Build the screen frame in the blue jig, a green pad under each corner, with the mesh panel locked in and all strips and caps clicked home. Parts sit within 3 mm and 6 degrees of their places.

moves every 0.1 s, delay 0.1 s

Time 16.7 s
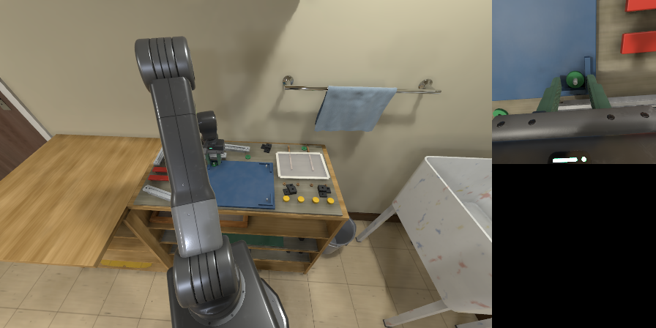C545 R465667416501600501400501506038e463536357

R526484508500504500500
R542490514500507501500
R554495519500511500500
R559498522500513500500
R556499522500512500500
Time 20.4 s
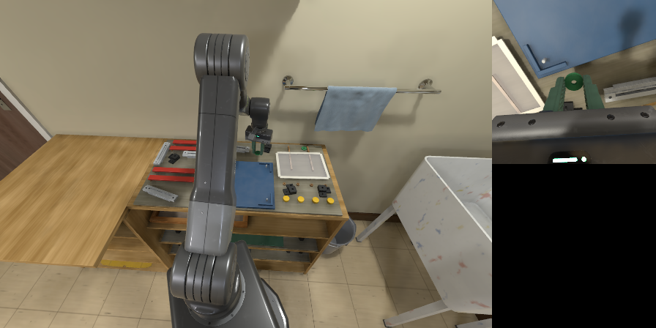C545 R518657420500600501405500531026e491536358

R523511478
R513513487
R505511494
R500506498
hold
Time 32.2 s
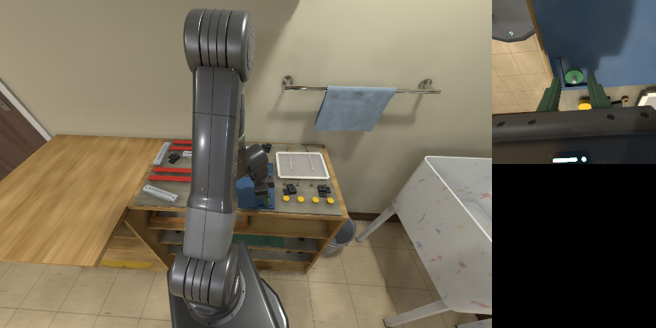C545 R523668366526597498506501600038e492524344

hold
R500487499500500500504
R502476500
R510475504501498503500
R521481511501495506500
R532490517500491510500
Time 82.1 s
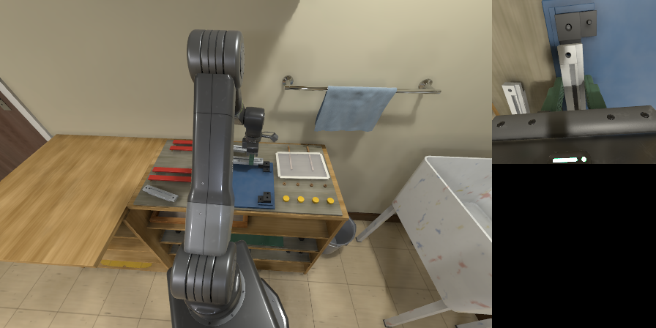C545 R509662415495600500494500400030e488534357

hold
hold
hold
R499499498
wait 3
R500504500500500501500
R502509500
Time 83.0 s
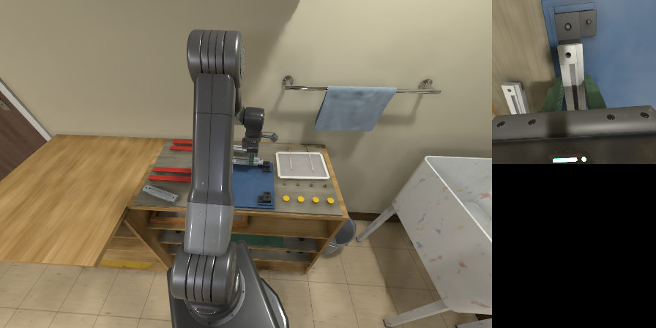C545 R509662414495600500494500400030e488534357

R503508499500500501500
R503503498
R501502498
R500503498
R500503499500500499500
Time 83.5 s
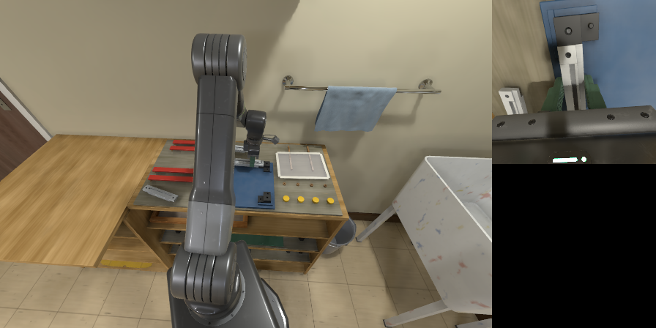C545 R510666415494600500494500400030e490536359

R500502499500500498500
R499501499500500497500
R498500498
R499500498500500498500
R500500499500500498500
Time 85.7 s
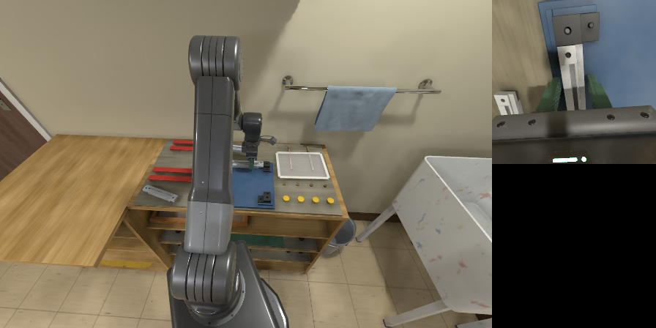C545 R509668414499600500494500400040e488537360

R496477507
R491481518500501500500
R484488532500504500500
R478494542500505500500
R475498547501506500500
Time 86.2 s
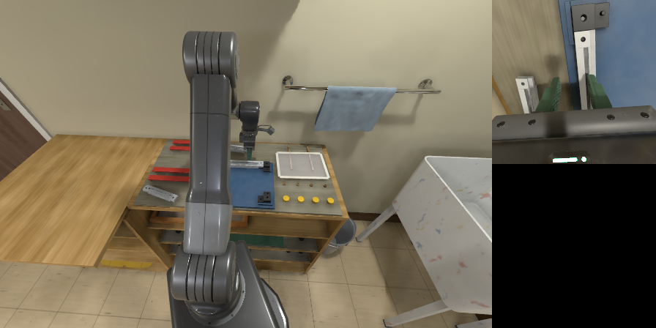C545 R506658423499600500491500400040e485535359

R477500546501506500500
R481504538500504500500
R485508529500503500500
R491511517
R496511508
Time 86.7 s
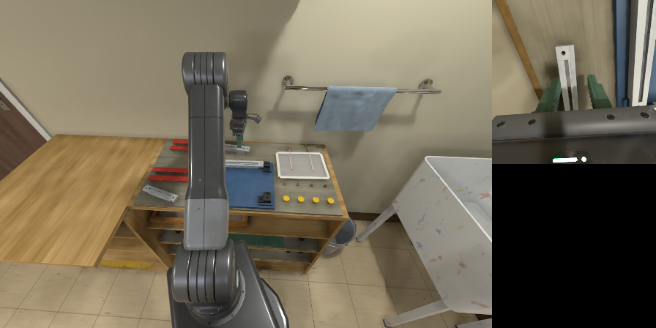C545 R495660444500600499482499402040e479548370

R499506502
R500501500501500500500
hold
hold
R499507498
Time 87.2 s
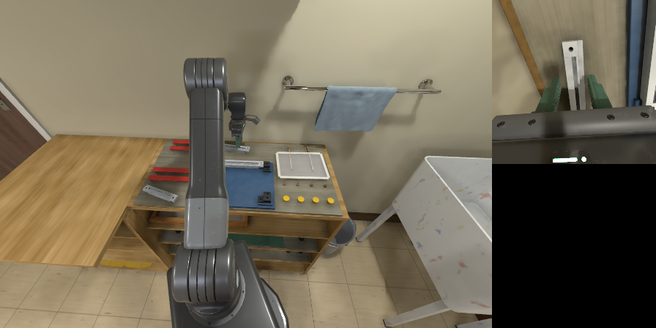C545 R494663447500600500482500402040e479551372

R500514497
R500515497
R500512499
R499509499
R499506499500500500460
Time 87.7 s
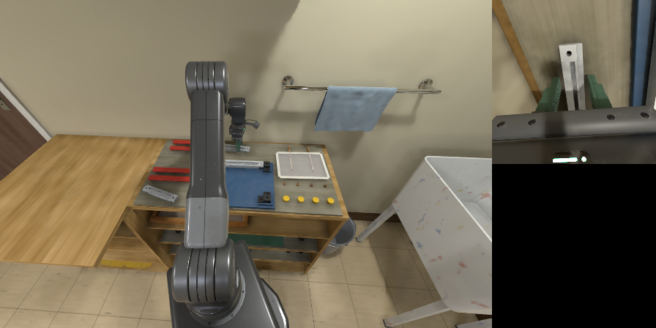C545 R494670446500600500482500402040e479553374

hold
R500500499
hold
hold
hold
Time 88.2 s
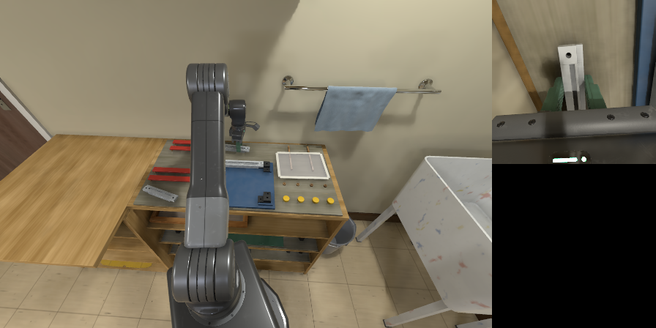C545 R494671446500600500482500402030e479555375

hold
hold
R500488498500501500500
R500475496500503500500
R498465488501513500500
R495464479500524500500
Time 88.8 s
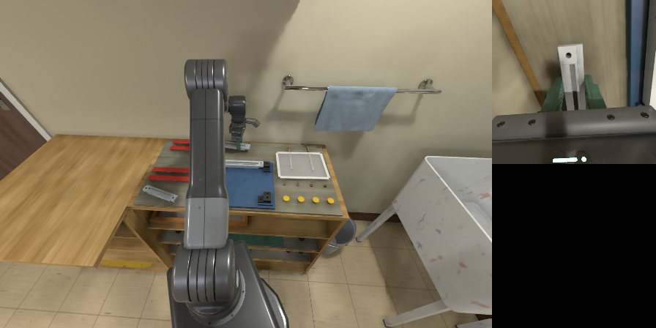C545 R494665445500600500478500403030e479551373

R493471470500532501500
R493481464500536501500
R494489463500538501500
R493494464500539501500
R493499466500539500500
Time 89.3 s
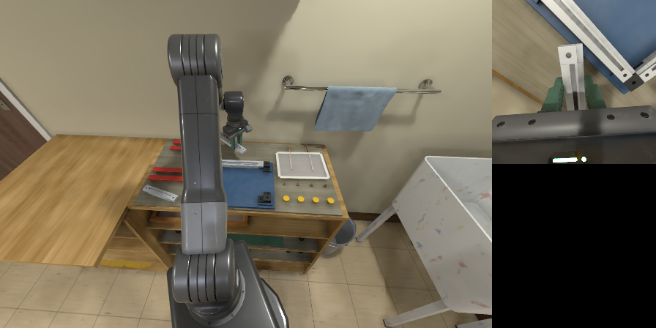C545 R491654428499600502424500435030e478536359

R493500467500538500500
R493499468501538501500
R493497469501539501500
R494497470500539500500
R495499472500539500500
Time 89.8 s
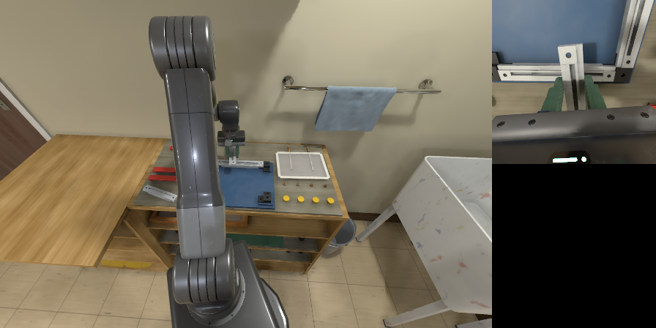C545 R487653411500600503400500503030e476527349

R495499472501539500500
R494499471501539500500
R494499469500539500500
R493500468500538500500
R493499465500538499500
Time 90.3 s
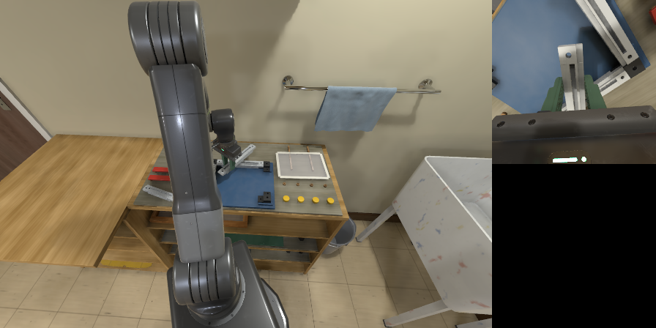C545 R484653395502600502428500570030e474522340

R494499462501539499500
R493502459501539500500
R491506458500537500500
R492512462500530500500
R495516469500522500500
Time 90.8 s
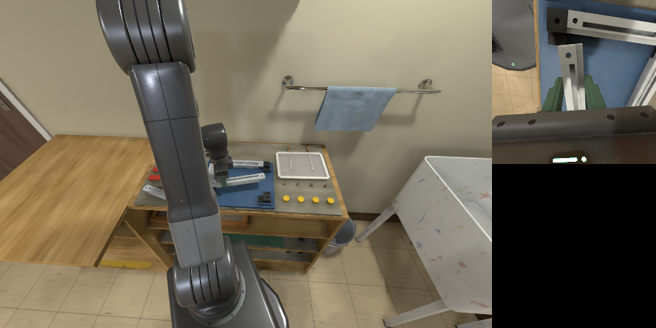C545 R479656375505600501490500600030e472517330

R498515481500512500500
R499513491
R500507497
hold
R500499499500501499500
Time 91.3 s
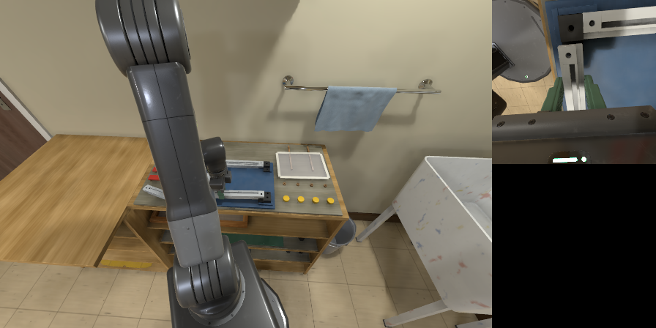C545 R478662368505600500505500600030e469518333

hold
R500500500
hold
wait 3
R501500500
hold
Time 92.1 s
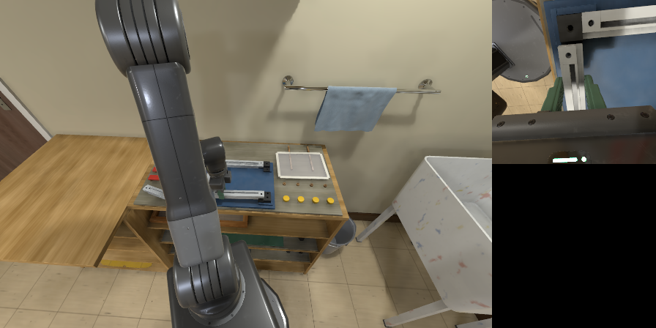C545 R478662368505600500506500600030e469518333

hold
R500499499
hold
R500502499
R499507500500500499500
R498509500
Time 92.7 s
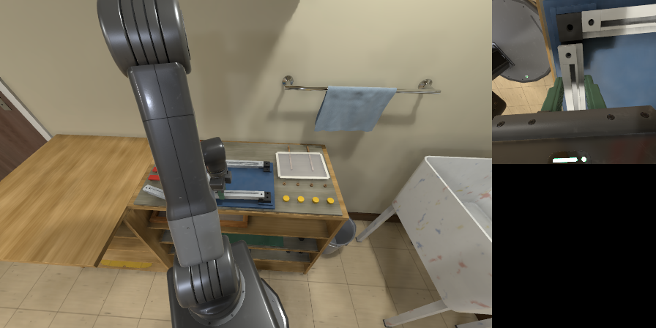C545 R478663368505600500506500600030e469519334

R498506500
R498503500
R499503500
R500503500
R499503500500500501500
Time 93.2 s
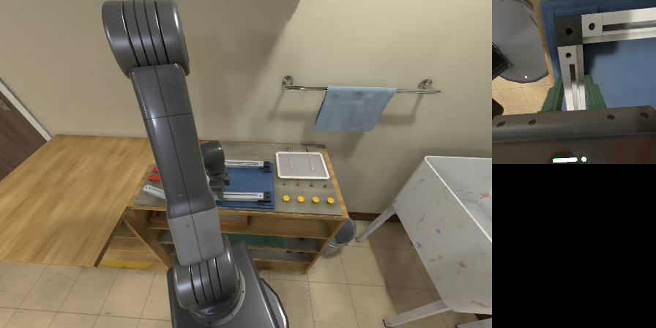C545 R478666368506600500506500600030e467521338

R500502500500500502500
R501501500500500502500
R501501500500500502500
R500502500500500502500
hold
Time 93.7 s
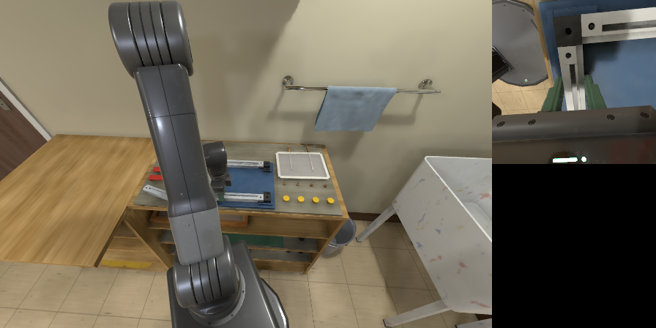C545 R478667369502600500506500600030e468522339

R500501500500500501500
hold
hold
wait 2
R500500499500500500515
R500500499500500500510
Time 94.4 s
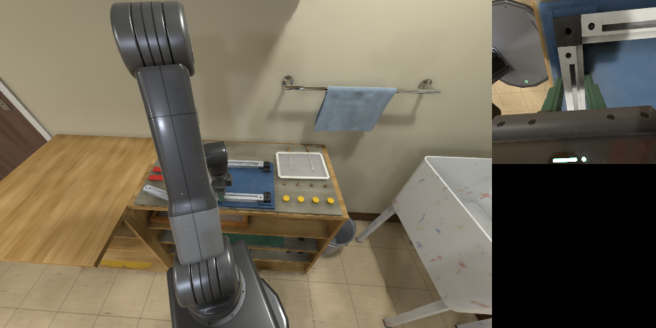C545 R478667369501600500506500600030e469522339

hold
hold
hold
hold
R500490500
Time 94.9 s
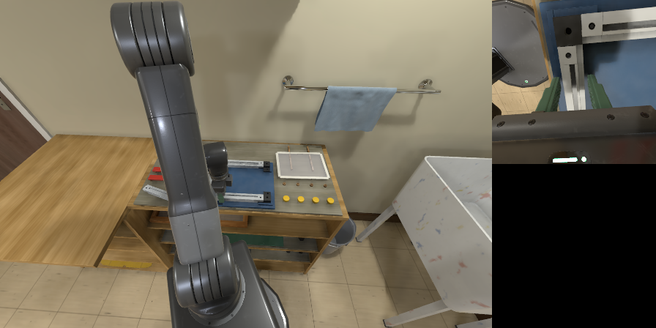C545 R478667369501600499506500600040e469522339

R498480500
R491476501500501500500
R481478502500502500500
R466484503500503500500
R452491504500504500500
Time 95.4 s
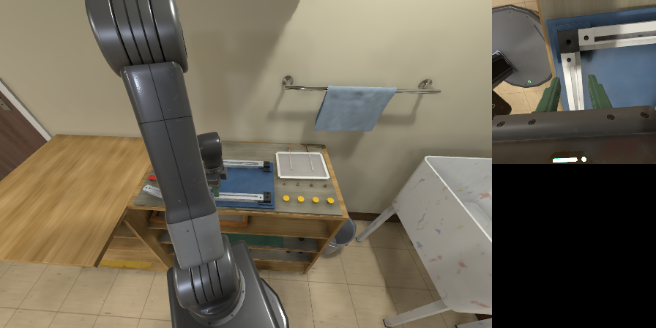C545 R472658370501600500508500600040e469517329

R443496505500506500500
R439498506500508501500
R438498506500509501500
R439498507500509501500
R442499507500509501500
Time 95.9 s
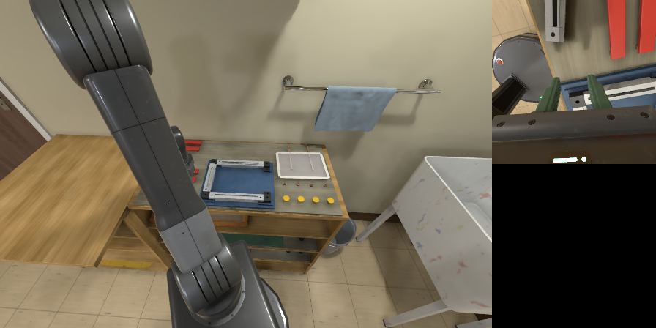C545 R441656373501600499521500598040e455518326

R444501506500509501500
R446503505501508501500
R451505504500506501500
R461509504500504501500
R471513505
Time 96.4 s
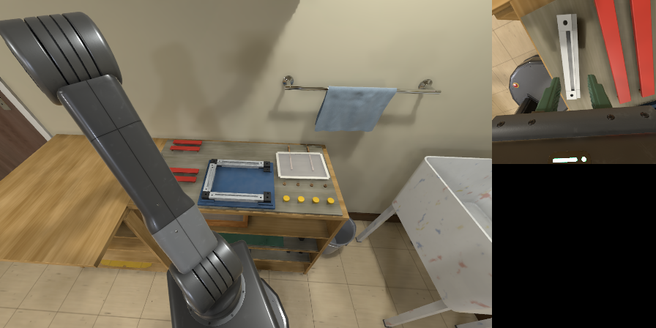C545 R412657376501600500534500594040e441524327

R484514503500501501500
R494512501
R499507500
hold
hold
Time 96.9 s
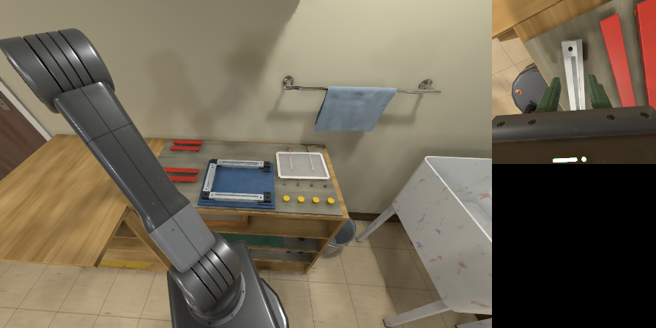C545 R405663377500600500536500593040e433529330

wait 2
R501508500
R501515499
R501516499
R501513499
R501510499
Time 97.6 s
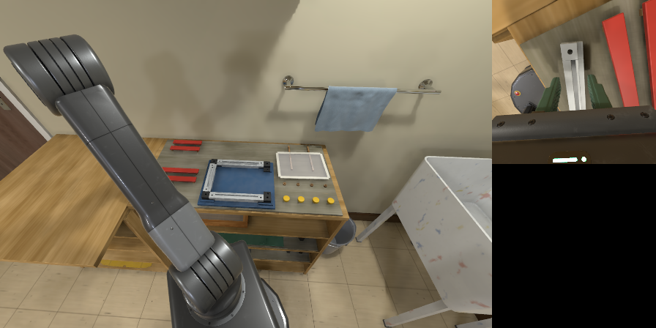C545 R406668377500600499536500593040e431532333

R501507499501500500460
hold
R501501499
hold
hold
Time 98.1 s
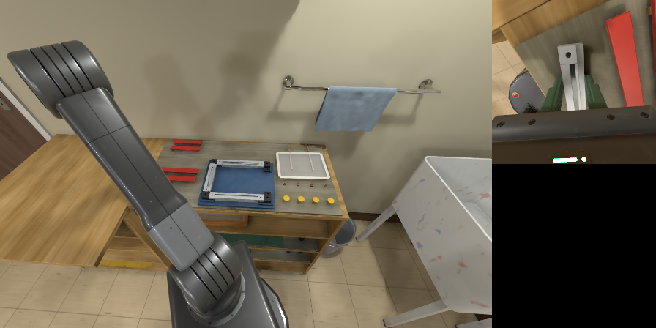C545 R406672377500600500536500593030e429534334

hold
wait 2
R501488499
R503475499500499500500
R510464499500495500500
R521461500500491500500
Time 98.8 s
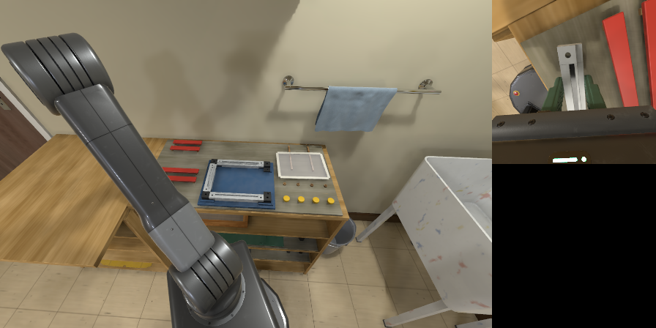C545 R406665377500600500534500594030e432531332

R538467503500485499500
R553477505499480499500
R560487504499476499500
R562493502500473498500
R564498502501470498500
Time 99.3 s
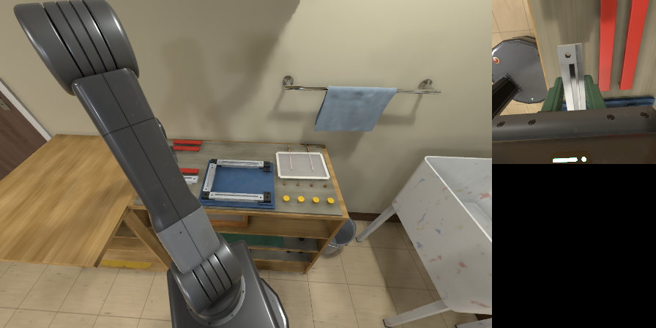C545 R431652378501600500500500600030e449520326

R566500503501468498500
R567500503501466498500
R567500503501465498500
R567501504501465498500
R568502505501465498500
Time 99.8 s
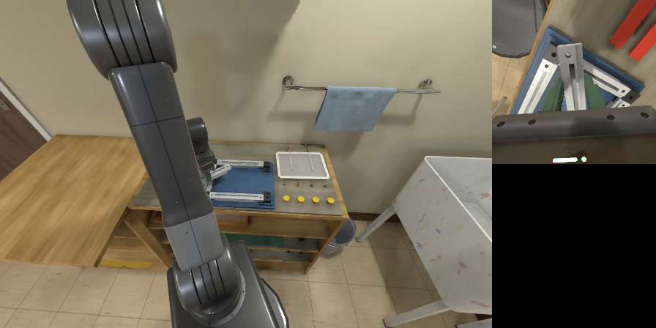C545 R466652380502600503441499581030e465516327

R566501505501466498500
R564500504501467498500
R563500503502470498500
R562502503502473498500
R559505503501477498500
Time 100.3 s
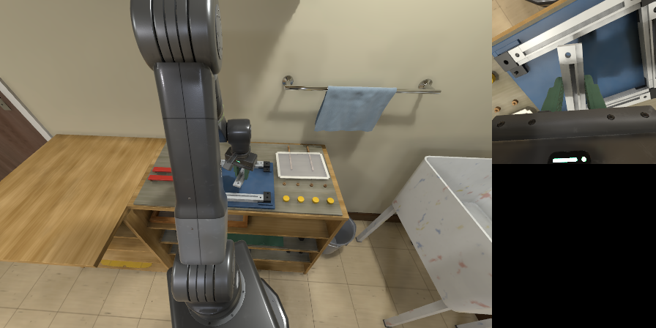C545 R501652382501600506406499533030e481517331

R554510504501481499500
R542515503501487499500
R529519501500492499500
R514518500500496499500
R505514500
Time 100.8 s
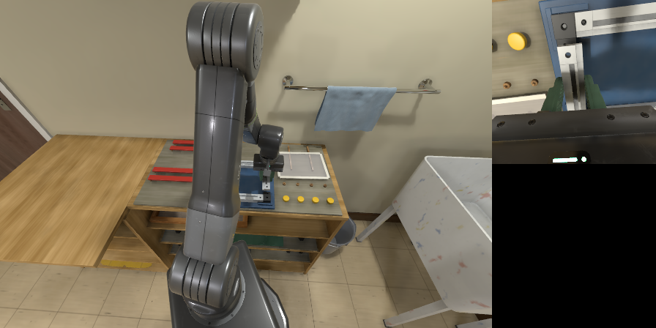C545 R524660384500600507400499507030e495522339

R500507499
hold
hold
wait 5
R499503498501499500500
R499507496502499500500
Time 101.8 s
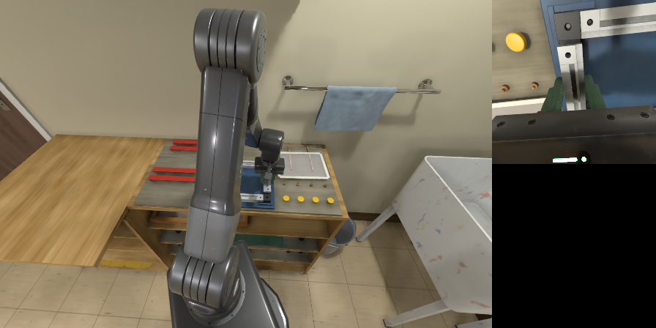C545 R525663384500600507400500507030e497524342

R500506496
R500503496
R499503497
R499503498
R500503498498500500500
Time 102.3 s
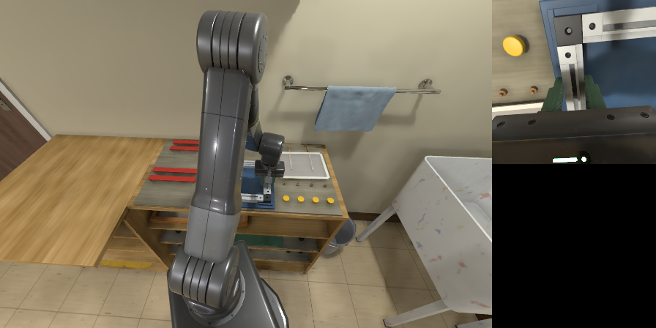C545 R525666383500600509400500506030e498525344

R500503498496500500500
R499502498496500500500
R499501499497500500500
R499501499497500500500
R499501499497500500500
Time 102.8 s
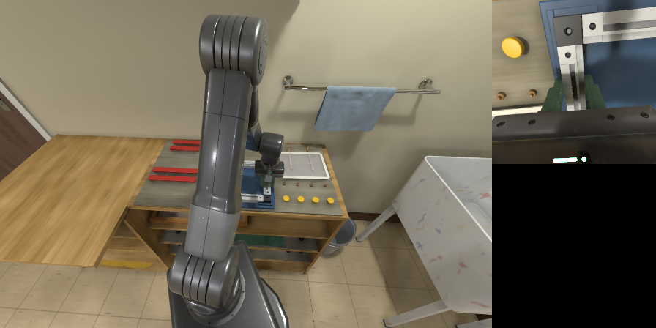C545 R525667383500600504400500506030e498527346

R499501499498500500500
hold
hold
R499499499500500500515
R499499499500500500510
hold
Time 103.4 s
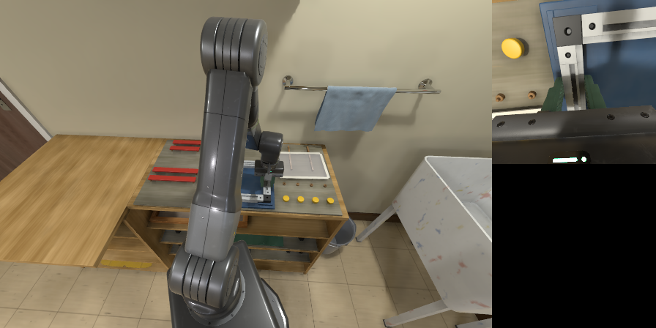C545 R525668383500600500400500506030e498528347

hold
hold
R500500499
hold
hold
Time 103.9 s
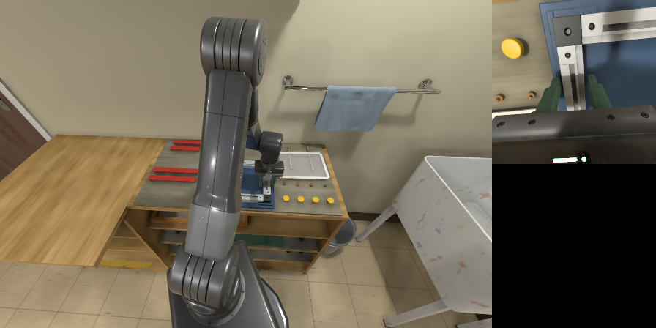C545 R525668383500600500400500506040e498528347

hold
R499488499500500500540
R499475499500500499540
R501466503500500493540
R504464510499500485540
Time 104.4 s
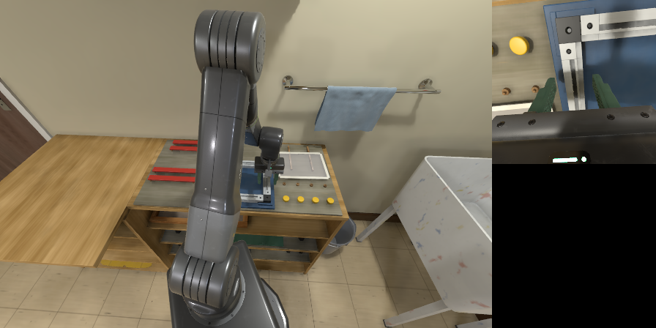C545 R525661383502600500400502507064e496525344

R508469521498500477535
R513476530498500470500
R516484537498500465500
R517490541498500463500
R516493542498499462500
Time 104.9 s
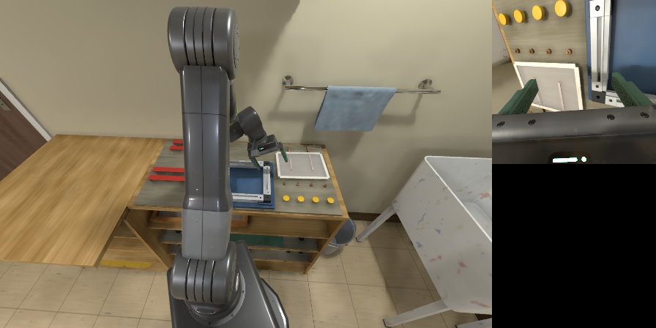C545 R531647398550586497414550506110e486524344

R516494541498499461500
R515497542498499462500
R513501542498499464500
R509508534499499471500
R506515524500500479500
